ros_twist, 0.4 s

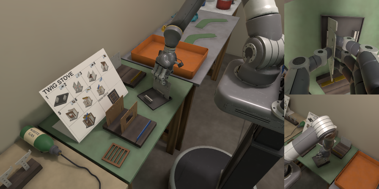R 471 -52 113, 7 17 -98, 35 92 18, 0, tips 0 -9 175, 30 10 177, 0 10 177, -30 10 177. Base. Camera 118 760 810, 38 -63 -68, -86 -51 -1

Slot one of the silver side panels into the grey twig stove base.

twist: {linear: {x: 0.000, y: 0.000, z: 0.009}, angular: {x: 0.00, y: 0.00, z: 0.00}}
gripper: {position: 0.003}
thumb: {thumb_x: 0.000, thumb_y: -0.059, thumb_z: 0.026}
index: {index_x: 0.000, index_y: 0.037, index_z: 0.011}
middle: {middle_x: 0.000, middle_y: 0.036, middle_z: 0.011}
ring: {ring_x: 0.000, ring_y: 0.037, ring_z: 0.012}
cmd_vel: {linear: {x: 0.000, y: 0.000}, angular: {z: 0.000}}
